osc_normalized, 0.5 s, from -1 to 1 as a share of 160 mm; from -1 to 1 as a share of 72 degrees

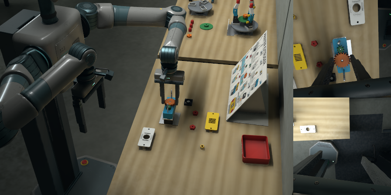R 396 -301 363, 0 0 -100, 0 -100 0, 128. L 507 167 103, 0 0 -100, -98 -19 0, 53. Base. Camera 1051 -1222 1333, -34 70 -63, 92 40 -5

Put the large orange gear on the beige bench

[0.000, 0.000, 0.000, 0.000, 0.000, 0.000, -1.00, 0.003, -0.003, 0.275, 0.000, 0.000, 0.000, 0.35, 0.000, 0.000, 0.000]
